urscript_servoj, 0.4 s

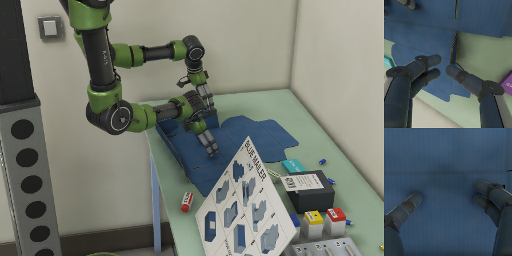R joints -20 -1 81 36 -52 87, 505 -39 22, 38 -5 -92, -2 -100 5, 76, tips 0 -48 145, 12 46 147, -12 46 146. L joints -6 15 76 -13 -80 -86, 589 123 86, 13 -47 -87, 17 88 -45, 6, tips 0 5 140, 12 -18 147, -12 -18 146. Torso joints 758. Base. Camera -296 -1551 1043, 39 79 -48, 90 -44 0
servoj([-0.3489, -0.0189, 1.4207, 0.6205, -0.9159, 1.5224]) # right
rq_move(100) # right
set_thumb([0.000, -0.048, 0.145]) # right
set_index([0.012, 0.046, 0.147]) # right
set_middle([-0.012, 0.046, 0.146]) # right
servoj([-0.1126, 0.2565, 1.3188, -0.2262, -1.3953, -1.5097]) # left
rq_move(242) # left
set_thumb([0.000, 0.005, 0.140]) # left
set_index([0.012, -0.018, 0.147]) # left
set_middle([-0.012, -0.018, 0.146]) # left
set_torso([0.758])
set_base([0.000, 0.000, 0.0000])

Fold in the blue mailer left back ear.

servoj([-0.3464, -0.0052, 1.3599, 0.6464, -0.8860, 1.4871]) # right
rq_move(102) # right
set_thumb([0.000, -0.052, 0.146]) # right
set_middle([-0.012, 0.034, 0.148]) # right
servoj([-0.2353, 0.2800, 1.2489, -0.2362, -1.3853, -1.3808]) # left
rq_move(218) # left
set_thumb([0.000, 0.019, 0.146]) # left
set_torso([0.757])
